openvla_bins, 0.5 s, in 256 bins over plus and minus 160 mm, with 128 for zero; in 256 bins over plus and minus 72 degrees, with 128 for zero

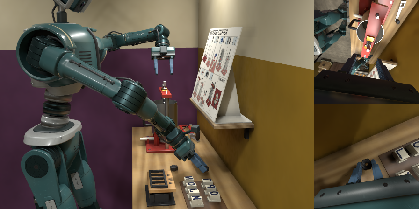R 171 233 1292, 68 73 6, -14 20 -97, 27. L 32 -151 1612, 5 95 -30, 100 -3 7, 58. Base. Camera 1326, -1 -98 -20

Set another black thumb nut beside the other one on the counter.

77 130 129 128 141 131 0 128 128 128 128 128 128 134 128 128 128
